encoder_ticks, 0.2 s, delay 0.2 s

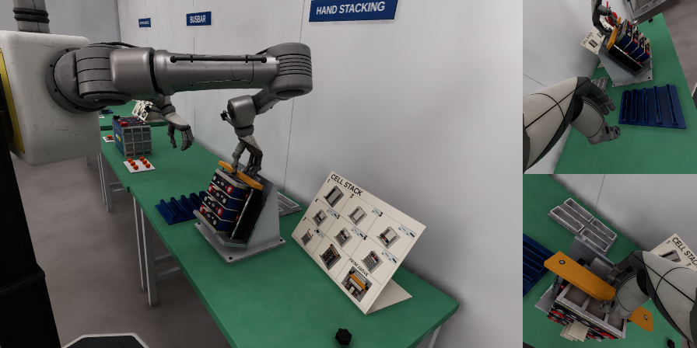R joints 81 65 -93 105 -104 63 -102, 546 -219 269, -36 12 -92, 89 -25 -38, 31, tips 15 27 134, 25 74 135, 6 73 135, -12 74 131. L joints 46 59 -51 110 86 -56 -24, 601 200 252, -1 0 -100, -27 96 0, 32, tips 15 -26 134, 25 -75 135, 6 -75 135, -12 -75 132. Torso joints 883. Base. Camera -228 -895 682, 74 56 -38, 62 -78 7
2969,2783,990,3240,863,2765,890,31,15,27,134,25,74,135,6,73,135,-12,74,131,2567,2722,1465,3298,3026,1406,1776,32,15,-26,134,25,-75,135,6,-75,135,-12,-75,132,883,0,0,2048

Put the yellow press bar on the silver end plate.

2970,2781,986,3279,793,2769,956,16,14,49,128,24,62,132,6,66,133,-12,71,130,2567,2721,1465,3297,3027,1406,1776,32,14,-26,134,25,-74,135,6,-75,135,-12,-75,132,883,0,0,2048
